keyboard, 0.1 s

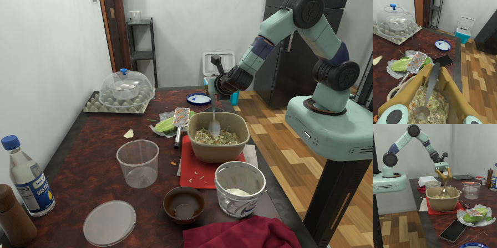R 88 316 756, -21 50 84, 98 6 20, 14. Camera 1281, -1 51 86, 100 1 0

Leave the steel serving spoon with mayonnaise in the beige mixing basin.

> d5 f10 w10 k4 e2 x14
